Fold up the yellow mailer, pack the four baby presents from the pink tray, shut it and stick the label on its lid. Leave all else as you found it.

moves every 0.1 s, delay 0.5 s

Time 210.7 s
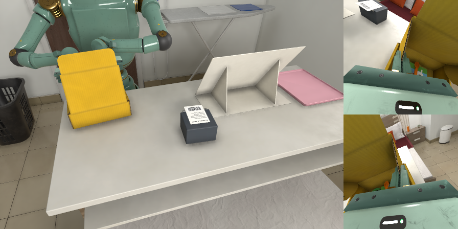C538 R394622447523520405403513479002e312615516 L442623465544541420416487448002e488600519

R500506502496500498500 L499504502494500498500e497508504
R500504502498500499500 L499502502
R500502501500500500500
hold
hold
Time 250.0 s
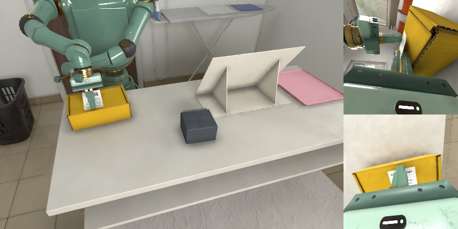C538 R420633435511596475406502465000e357570489 L409630456558512419494599511007e444607523

L514488515500504500500e526520506
L522488513499504500500e531521508
L525489511499504500500e534517508
L528490510499505500500e537514508
L532492509499505500500e540512509
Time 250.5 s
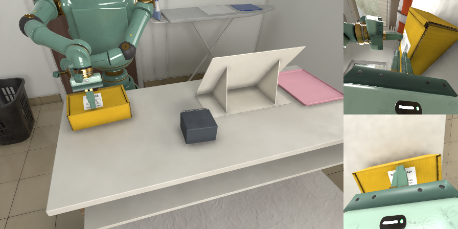C538 R420633435511596475406502465000e357570489 L406628466556513418494599512007e446613527

L536492508499505500500e544507508
L537492508499506501500
L537493507499506501500
L536494507499505500500
L534495507500505500500
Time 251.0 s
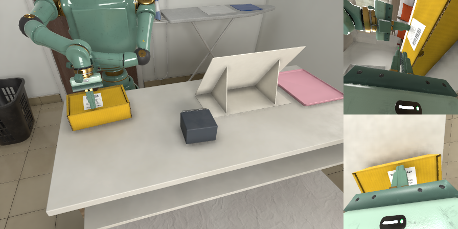C538 R420633435511596475406502465000e357570488 L418622472548513413494599512007e461621531

L533496508500505501500e545482506
L532496508500505501500e543479506
L531496506500505500500
L529497506501504500500
L526497507501504501500
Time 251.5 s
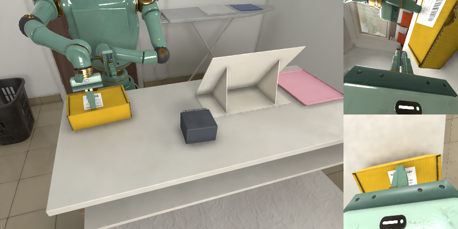C538 R420633435511596475406502465000e357570488 L440618476537513408494599512007e491619535

L524498506500504501500
L524498505500503500500e528476511
L522498504500503500500
L519499504500503501500
L511500503
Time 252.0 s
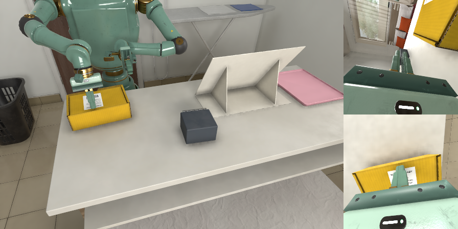C538 R420633435511596475406502465000e357570488 L456617481527514405493599513007e513607540

L504500501
hold
hold
hold
hold
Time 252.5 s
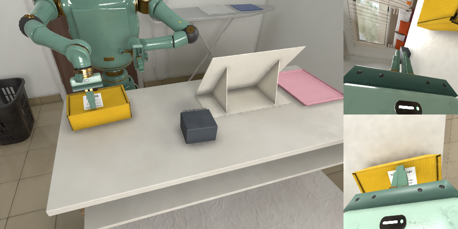C538 R420633435511596475406502465000e357570488 L467616483522514404493599513007e524598546

hold
L500500499
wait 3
R499502503
R498502505
R497503507
R496503508
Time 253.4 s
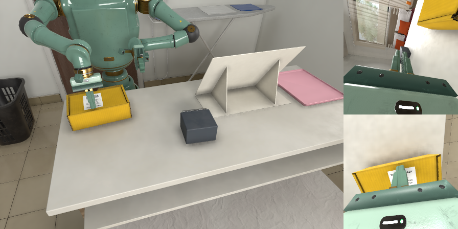C538 R420633435511596475406502465000e357570488 L467616483522514404493599513007e525597546

R495503508
R496503509
R496504510
R496504510e495496500
R496504510501500501500e495496500
R496504510
